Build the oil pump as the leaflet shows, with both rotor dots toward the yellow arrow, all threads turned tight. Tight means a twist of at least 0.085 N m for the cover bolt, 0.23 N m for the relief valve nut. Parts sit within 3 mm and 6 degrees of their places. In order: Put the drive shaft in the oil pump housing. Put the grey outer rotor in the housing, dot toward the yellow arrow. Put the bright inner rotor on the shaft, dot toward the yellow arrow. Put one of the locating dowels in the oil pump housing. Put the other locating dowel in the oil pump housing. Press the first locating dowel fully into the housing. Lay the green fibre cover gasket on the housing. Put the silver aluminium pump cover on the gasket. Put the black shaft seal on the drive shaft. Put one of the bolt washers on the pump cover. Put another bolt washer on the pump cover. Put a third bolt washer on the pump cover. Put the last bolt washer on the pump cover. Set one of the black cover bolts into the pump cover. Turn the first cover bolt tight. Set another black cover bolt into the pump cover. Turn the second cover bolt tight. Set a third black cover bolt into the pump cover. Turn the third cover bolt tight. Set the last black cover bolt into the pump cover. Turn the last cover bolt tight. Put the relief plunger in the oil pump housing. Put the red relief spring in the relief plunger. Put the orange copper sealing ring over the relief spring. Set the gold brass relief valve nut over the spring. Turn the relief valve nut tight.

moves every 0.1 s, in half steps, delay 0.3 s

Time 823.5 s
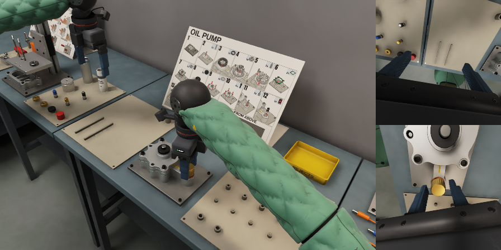C538 R503640385501600500537500593044e571611282 L428607458499600499576500435110e308584446

hold
R501496498500500500497
R501496498500500500497
R499498498500500500497
R499498498
R501498498500500500497
hold
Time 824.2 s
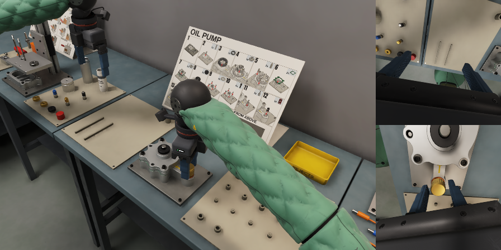C538 R503639385501600500537500593039e571611282 L428607458499600499576500435110e308584446

R501498496500500500497
hold
R499496498500500500497
hold
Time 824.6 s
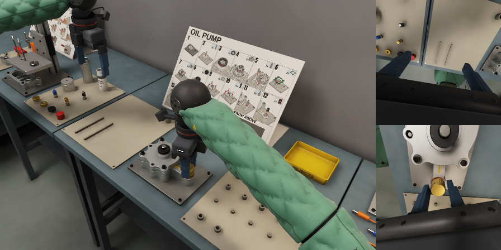C538 R503640385501600500537500593033e571611282 L428607458499600499576500435110e308584446

R499496498502500501497
hold
R501498498500500500497
hold
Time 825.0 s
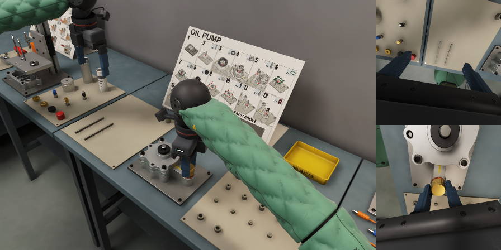C538 R503639385501600499537500593029e571611282 L428607458499600499576500435110e308584446

R501498498500500500497
R501498498500500500497
R501498498500500500497
R501498498500500500497
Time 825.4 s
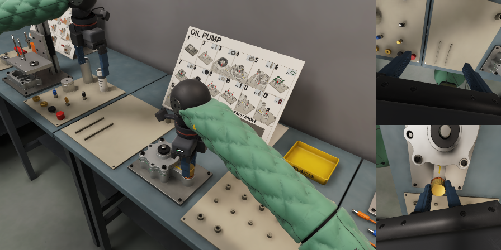C538 R503639385501600500537500593028e571611282 L428607458499600499576500435110e308584446

R501498496500500500497
R501498496500500500497
R501498496500500500497
R501498498500500500497
R501498498500500500497
R501498498500500500497
R499498498500500500497
R499498498500500500497
R499498498500500500497
R501498498500500500497
R501498498500500500497
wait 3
R499498498500512500500
R499498498500542500500
R499498498502570501500
R501498498502584501500
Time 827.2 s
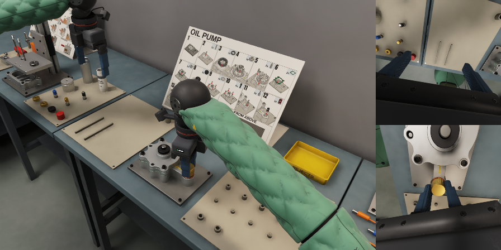C538 R503639385501600500537500593028e571611282 L428607458499600499576500435110e308584446

R501498498500586500500
R501498498500584500500
R501496498500584500500
R501496496500584500500
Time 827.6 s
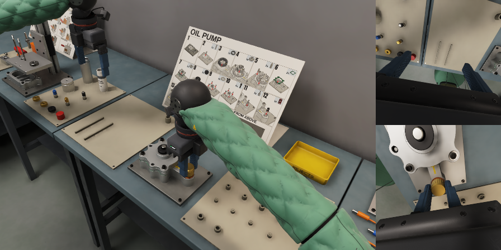C538 R504640385501600500576500565028e571612282 L428607458499600499576500435110e308584446

R501496496500584500500
R501496496500582500500
R499496498500584500500
R499496498501584498497
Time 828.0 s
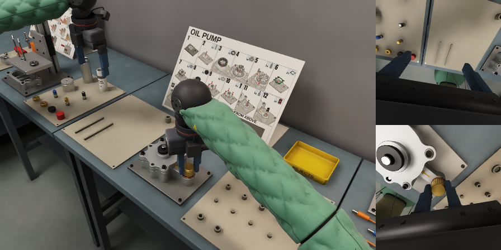C538 R504640384500600499600500510028e571613282 L428607458499600499576500435110e308584446

R499496498501582498497
R499496498500582500500
R499496498500584500500
R499496498500584500500
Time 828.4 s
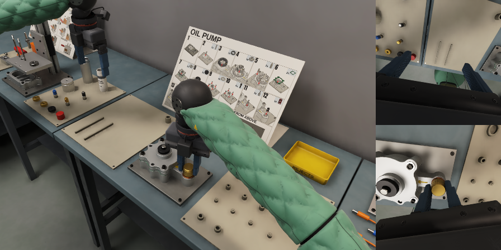C538 R504640384500600499588499452029e571614282 L428607458499600499576500435110e308584446

R499496498500582500500
R501496498500584500500
R501496498500582500497
R501496498500584500497
